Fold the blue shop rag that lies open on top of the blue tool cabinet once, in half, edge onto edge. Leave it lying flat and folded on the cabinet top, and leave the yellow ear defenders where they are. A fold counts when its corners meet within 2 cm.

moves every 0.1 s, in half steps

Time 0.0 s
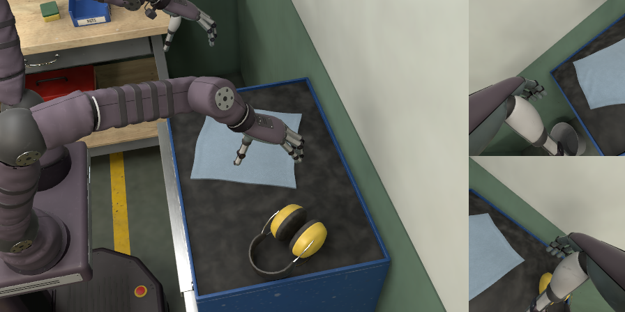C549 R507734453500600500598500519114t515476637i521609641m504609641r487610636l472611618e399663406 L456733563500600500402500481114t515524637i521391641m504391640r487390636l472389618e342660541

R498498499 L498498499
Lm500502500
Li498500500m500520499r500512501l500503502
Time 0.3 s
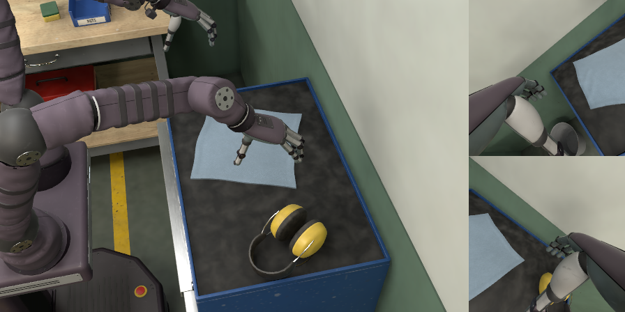C549 R507734453500600500598500519114t515476637i521609641m504609641r487610636l472611618e399663406 L456733563500600500402500481114t515524637i521391641m504392640r487390636l472389618e342660541

Li496500500m500553482r501549491l498528508
Li495500500m502566459r502571464l501567494
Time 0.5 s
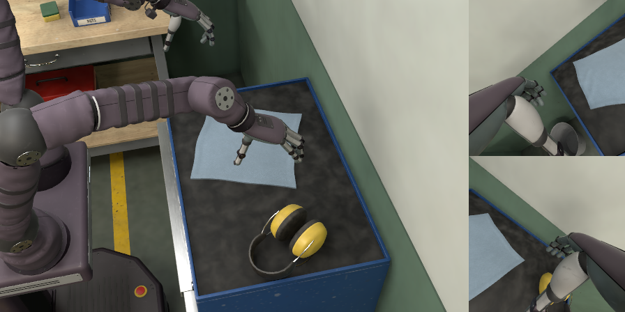C549 R507734453500600500598500519114t515476637i521609641m504609641r487610636l472611618e399663406 L456733563500600500402500481100t515525637i518391641m504429632r488423633l471406625e342660541

Li496500500m503550444r504561438l505576460
Lr503530450l507547439
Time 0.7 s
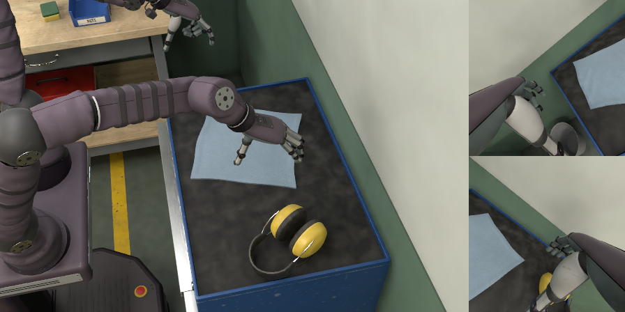C549 R507734453500600500598500519114t515476637i521609641m504609641r487610636l472611618e399663406 L456733563500600500402500481083t515525637i516391641m506463592r490467588l475467598e342660541

Lr501506471l504513453
Lm500501494r500500490l502498482
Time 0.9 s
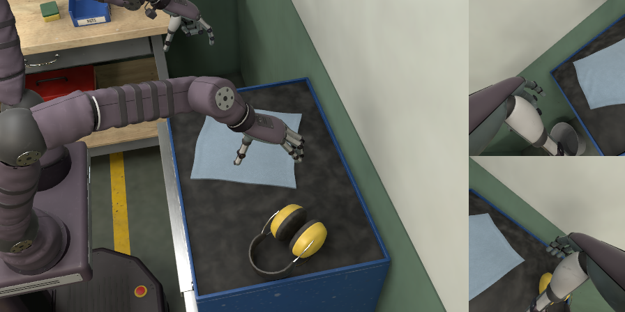C549 R507734453500600500598500519114t515476637i521609641m504609641r487610636l472611618e399663406 L456733563500600500402500481082t515525637i515391641m507465582r491468574l477469566e342660541

Ll501499494
Rm500498500
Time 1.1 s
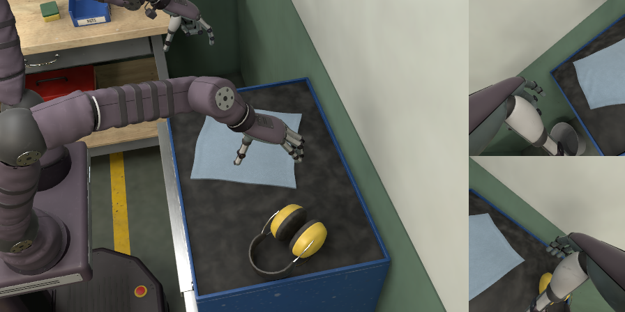C549 R507734453500600500598500519114t515476637i521609641m504609641r487610636l472611618e399663406 L456733563500600500402500481082t515525637i515391641m507465580r491468571l478469564e342660541

Ri498500500m500476498r500488501l500497502
Ri496500500m501443479r501451491l498472508
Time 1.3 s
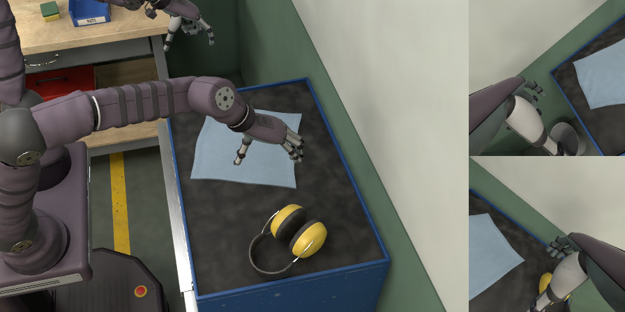C549 R507734453500600500598500519111t515476637i520609641m504595640r487603637l472609619e399663406 L456733563500600500402500481082t515525637i515391641m507465580r491468571l478469563e342660541

Ri495500500m502433452r502429464l501433494
Ri496500500m502454446r504439438l505424460
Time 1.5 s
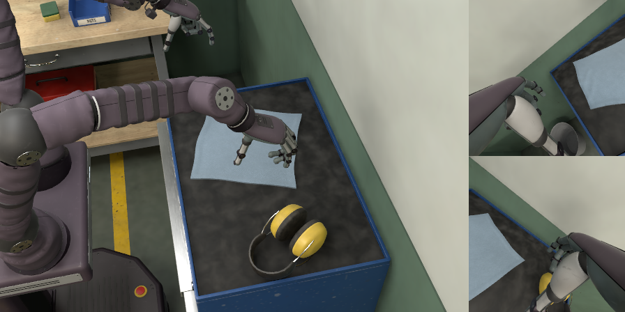C549 R507734453500600500598500519086t515475637i517609641m505544607r489547614l471560622e399663406 L456733563500600500402500481082t515525637i515391641m507465580r491468571l478469563e342660541

Rm502482462r503470450l507453439
Rm501496485l504487453
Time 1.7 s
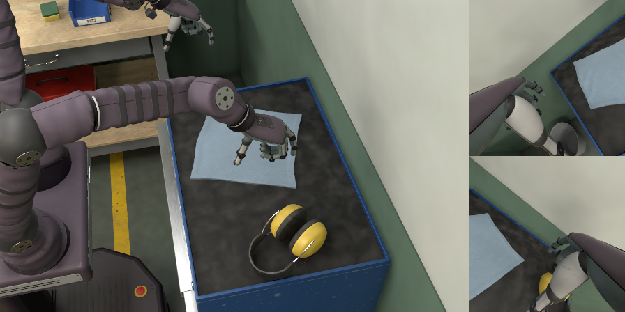C549 R507734453500600500598500518082t515475637i515609641m506536583r491532578l477529574e399663406 L456733563500600500402500481082t515525637i515391641m507465580r491468571l478469563e342660541

Rm500499495r500499492l502502482
Rt500501500i500499500r500501494l501501494 Lt500499500i500501500
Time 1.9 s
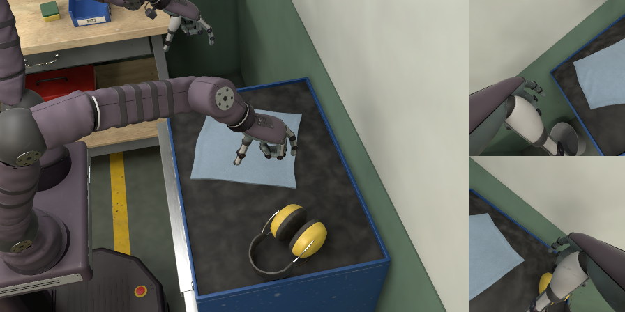C549 R507734453500600500598500519082t515475637i515609641m506535581r491531574l478531566e399663406 L456733563500600500402500481082t515525637i515391641m507465580r491468571l478469563e342660541

R485506505500502500500t500502501i500497501m500500498 L499506493500502500500t500497501i500503501
R464516515500506500500t500507503i500492502m500500497r500500496 L502518484500506500500t500493503i500508502m500500498r500499498l500499498
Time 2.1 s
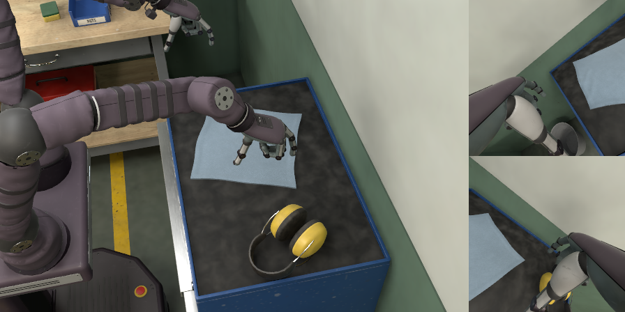C549 R506734454500600500598500518079t515477638i515608641m506535580r491532571l478531563e399663406 L456734563500600500402500482080t515523638i515392641m507465580r491468570l478469563e342660541

R435530528500510500500t500509502i500489500m500499500r500500499 L507532473500510500500t500490502i500511500m500500499r501500500l500499500
R411538539500512500500t500508501i500491499m500500501 L509542463500514500500t500492501i500509499m500500501
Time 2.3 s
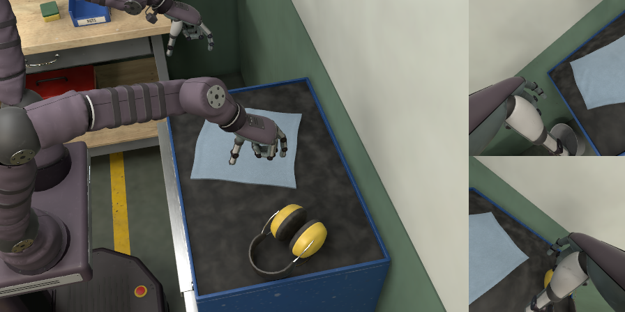C549 R501737456500600500599500515068t515484640i515599642m506535579r491532570l478531563e397662406 L457737561500600500401500485068t515516640i515401642m507465579r491468570l478468562e342660541

R392544547500516500500t500512500i500493499 L510548454500516500500t500489500i500507499m500500501r500500501l500501501
R384546552500516500500t500507500i500501499 L511550453500516500500t500497500i500499500
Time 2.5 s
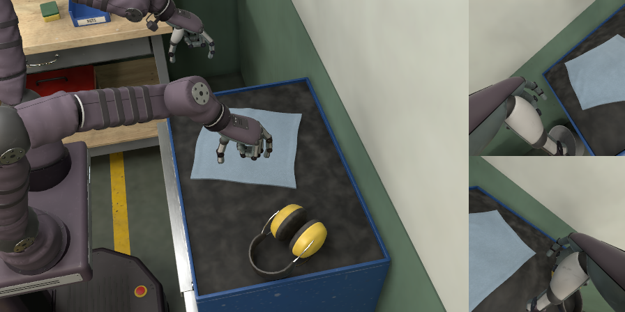C549 R492741461500600500599500510060t515490640i515596641m506535580r491532570l478531563e393660405 L458741557499600500401499490061t515510640i515404641m507465580r491468570l478468563e344660541

R379546553500518500500t500505501i500495500m500500498r500500499l500500499 L511548453501516498500t500494501i500505500m500500499r500500499l500500499
R379544555500518500500t500504500i500494500m500500499r500500501l500501500 L511548453501518498500t500496500i500506500m500501500r500501500l499500500
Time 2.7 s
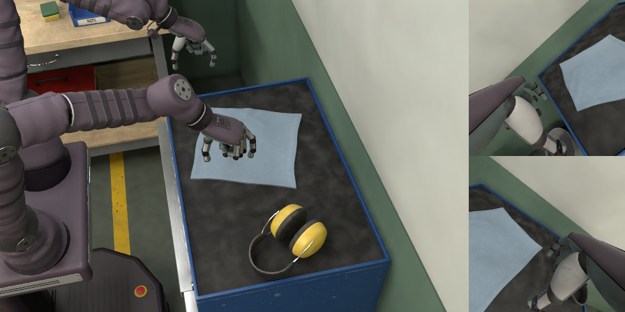C549 R482745465500600500600500505058t515492640i515595641m506535579r491532570l478531562e389659404 L459745553500600500400500494059t515509640i515405641m507465579r491468570l478468562e346660542

R379546555500518500500t500511500i500488500r500500501 L509550450501518498500t500490500i500511500m500500501l500500501
R379548555500518500500t500509499i500488500m500500501r500500501l500500501 L511552451500520500500t500492499i500511500m500500501l500500501
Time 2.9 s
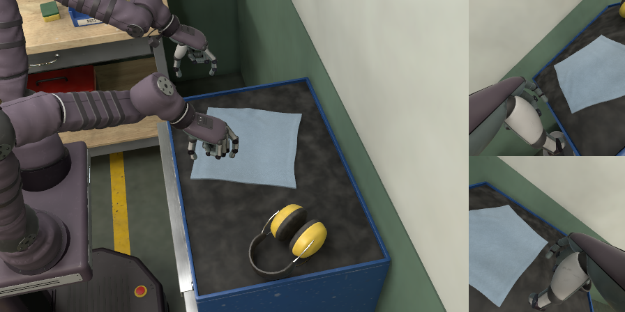C549 R472749470500600500600500500047t515499640i515588641m506535579r491532571l478532563e386658404 L460749549500600500400500500049t515503640i515412641m507465580r491468570l478469563e348660542

R387556551500522500500t500511500i500488500 L514560450500522500500t500490500i500511500
R399566548500524500500t500510500i500488500 L519566452500524500500t500489500i500512500r500499500
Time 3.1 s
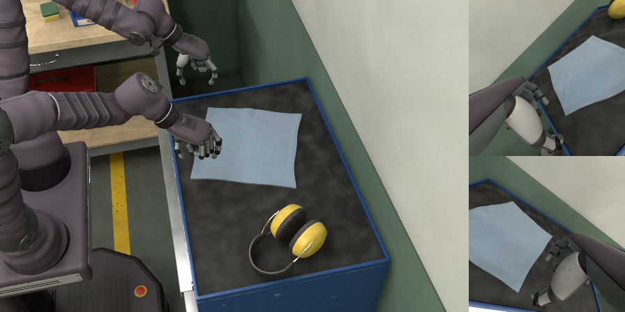C549 R465752473500600500600500496041t515502640i515582641m506535580r491532571l478532563e385658405 L461753546500600500400500504043t515499640i515417641m507465580r491468570l478468563e351660543

R427570537500522500500t500509500i500488500 L523566460500522500500t500490500i500512500
R460566525500516500500t500506500i500488500 L525560471498516499500t500493500i500512500
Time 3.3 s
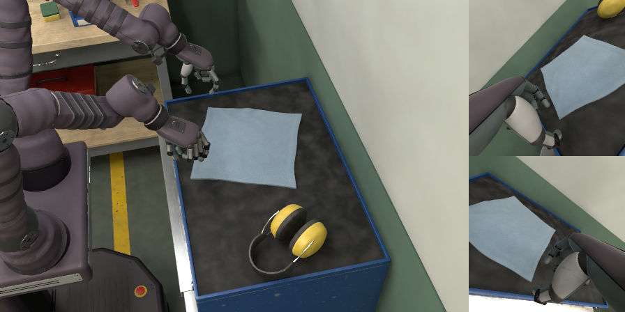C549 R457760477501600500599499488028t515510640i515572641m506535580r491532571l478532563e386658409 L464760542499600500401499513030t515491640i515427641m507465580r491468570l478468563e356661544

R485550511t500504500i500495500 L518544481t500496500i500506500
R496530505t500504500i500495500 L510524491t500496500i500506500
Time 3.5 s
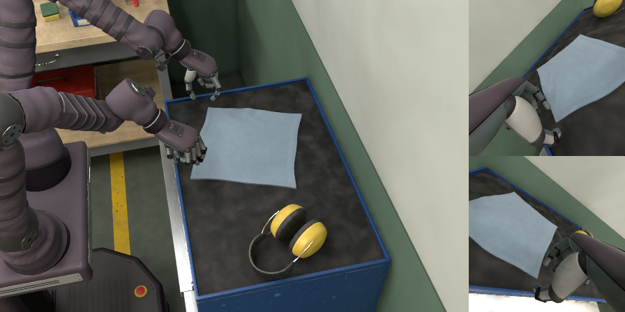C549 R456764479501600500599499485024t515513640i515568641m506535580r491532571l478532563e388658412 L466764541499600500401499515025t515488640i515431641m507465580r491468570l478468563e360662544

R498512499t500506500i500497500 Lt500495500
Rt500496500i500498500 L499500497501500498500t500498500i500501500
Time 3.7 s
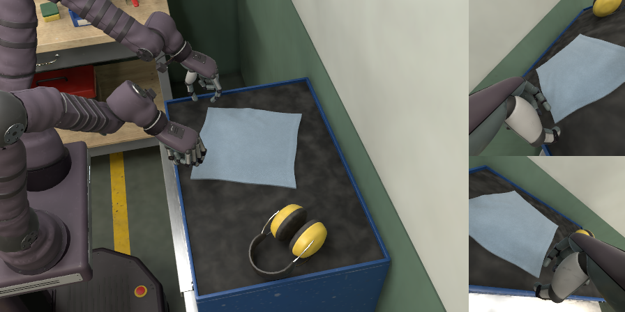C549 R456765479501600500599499485019t515516640i515565641m506535580r491532571l478532563e389658413 L466765541500600500401500515021t515485640i515434641m507465580r491468570l478468563e361662544

Rt500502499i500493498m500500498r500500498l500500498 Lt500499499i500506498m500500499r500500499l500500499
Rt500504500i500499500m501500500r500500499l500500499 Lt500496500i500501500r500501500l500500499
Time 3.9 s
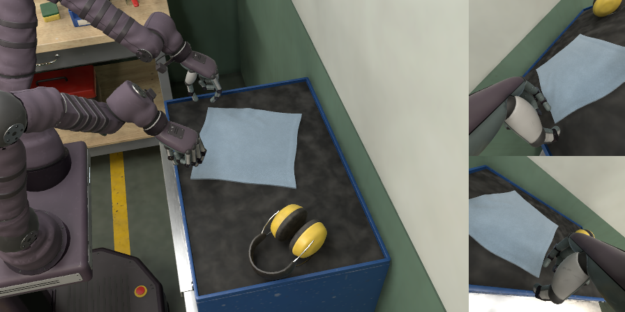C549 R456765479500600500599499485021t515513640i515564640m506535580r491532570l478532563e389658413 L466765540500600500401500515020t515485640i515435641m507465580r491468570l478468563e361662544

Rt500506499i500497499m500500499 L498498499t500497499i500504499r500500499
Rt500508499i500495499m500500498r500501497l500501498 Lt500493499i500506498m500500497r500500497l500500498
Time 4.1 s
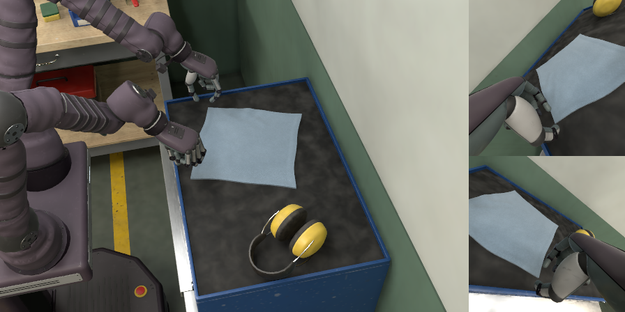C549 R456765479500600500599500485015t515519639i515562640m507535579r491532569l478532562e389658413 L466765540500600500401500515016t515482639i515437640m507465579r491468570l478468562e361662544

Rt500501500i500502500m500500501r500500501l500500501 Lt500498500i500499500m500500501r500499500l500500501
R496496499 Lm500500501r500500501l500500501
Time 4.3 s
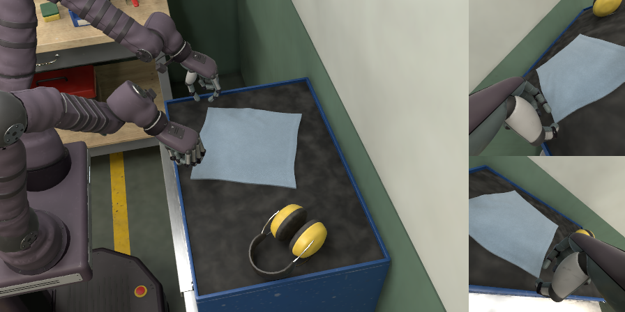C549 R456765479500600500599500485012t515521639i515561640m507535579r491532569l478532562e389658413 L466765541500600500401500515013t515480639i515439639m507465579r491467569l478468562e361662544

Rm500500502
Lt500501500
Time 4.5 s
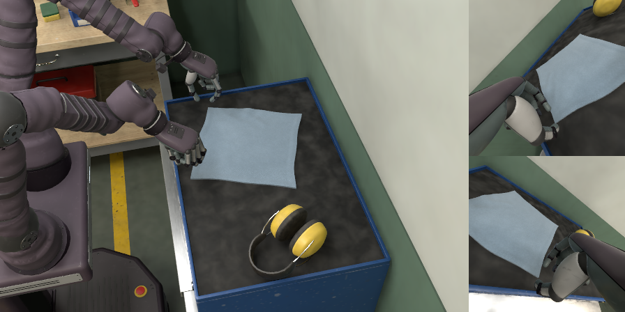C549 R456764479500600500599500485015t515519640i515565640m507535580r491532570l478532563e388658413 L466765541500600500401500515015t515480639i515436640m507465580r491468570l478468563e361662544

hold
hold
R508508497 L507508499
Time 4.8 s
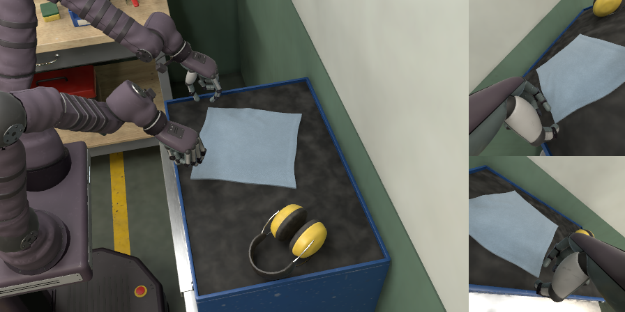C549 R456764479500600500599500485015t515519640i515565640m507535580r491532570l478532563e388658413 L466765541500600500401500515016t515481639i515436640m507465580r491468570l478468563e361662544

R519518497 L516518498
R526532495 L523532496
